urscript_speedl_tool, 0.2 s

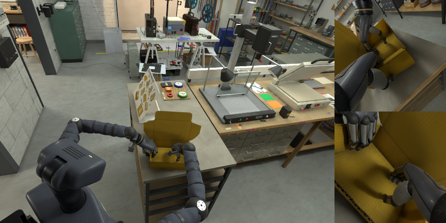R 130 982 747, 0 100 1, -32 -1 95, 44, tips 16 18 124, 21 77 126, 4 77 125, -13 77 122, -27 79 109. L -38 977 735, 7 100 0, -100 7 1, 3, tips 15 -45 120, 17 -63 125, 3 -63 125, -13 -64 121, -28 -64 109. Base. Camera 1860, 5 63 77, 100 -8 0

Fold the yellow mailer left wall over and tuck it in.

speedl(in_tool([0.000, 0.000, 0.000, 0.00, 0.00, 0.00]), a=5) # right
rq_move(140) # right
set_thumb([0.000, 0.000, 0.000]) # right
set_index([0.000, 0.000, 0.000]) # right
set_middle([0.004, -0.005, 0.000]) # right
set_ring([0.000, 0.000, 0.000]) # right
set_little([0.000, 0.000, 0.000]) # right
speedl(in_tool([0.000, 0.000, 0.000, 0.00, 0.00, 0.00]), a=5) # left
rq_move(255) # left
set_thumb([0.004, -0.005, -0.003]) # left
set_index([0.001, 0.006, -0.003]) # left
set_middle([0.003, 0.006, -0.003]) # left
set_ring([0.000, 0.000, 0.000]) # left
set_little([0.000, 0.000, 0.000]) # left
set_base([0.000, 0.000, 0.00])
